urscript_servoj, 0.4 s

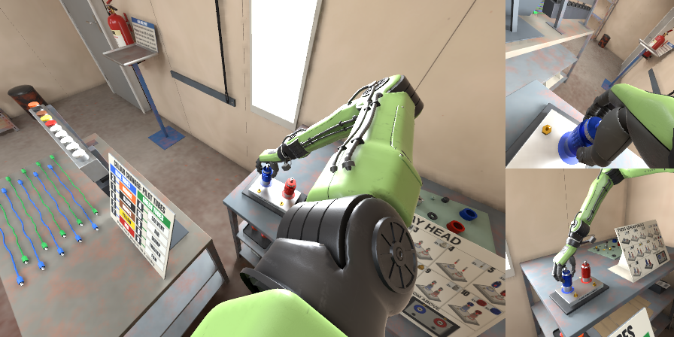R joints -54 92 91 3 90, 369 -506 941, -1 3 -100, 100 7 -1, 37, tips 14 19 124, 24 70 125, 6 71 124, -10 43 56. Torso joints 837. Base. Head -52 50. Camera 96 -60 1587, 40 -51 -77, -79 -61 0
servoj([-0.9350, 1.6130, 1.5863, 0.0491, 1.5739])
rq_move(158)
set_thumb([0.014, 0.019, 0.124])
set_index([0.024, 0.070, 0.125])
set_middle([0.006, 0.071, 0.124])
set_ring([-0.010, 0.043, 0.056])
set_torso([0.837])
set_base([0.000, 0.000, 0.0000])
set_head([-0.9089, 0.8729])

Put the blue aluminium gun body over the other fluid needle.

servoj([-0.9456, 1.6100, 1.6761, -0.1819, 1.7701])
rq_move(197)
set_thumb([0.016, 0.035, 0.121])
set_index([0.023, 0.064, 0.124])
set_middle([0.006, 0.065, 0.123])
set_base([0.000, 0.000, 0.0004])
